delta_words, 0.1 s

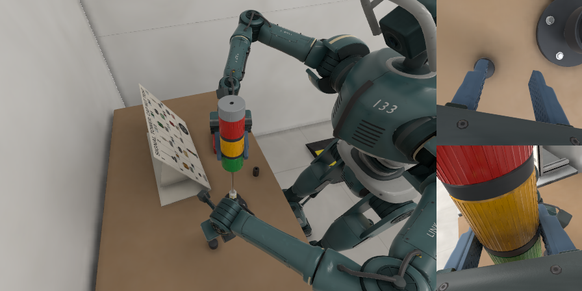R 12 446 386, 1 30 -95, -100 -1 -2, 57. L -32 683 295, -12 96 27, 89 -1 45, 48. Base. Camera 757, -4 73 68, 100 5 0

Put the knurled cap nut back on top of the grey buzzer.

R down 11 away 1 tipaway 0 close 8 L left 12 down 4 near 10 tipnear 8 tipright 4 B500500500
